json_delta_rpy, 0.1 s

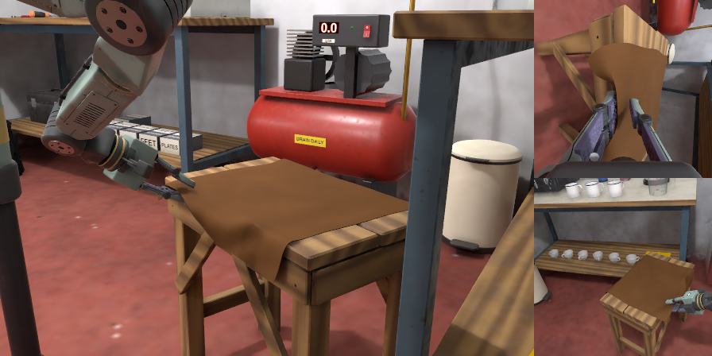R 450 -361 493, 34 -74 -58, 24 -52 82, 21. Camera -510 -348 808, 94 -18 -30, -19 -98 0

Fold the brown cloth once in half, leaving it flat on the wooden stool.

{"arm": {"position": {"x": -0.7, "y": 2.2, "z": 0.6}, "rotation": {"roll": 0.6, "pitch": 0.3, "yaw": 0.0}, "grip": 0.06}}
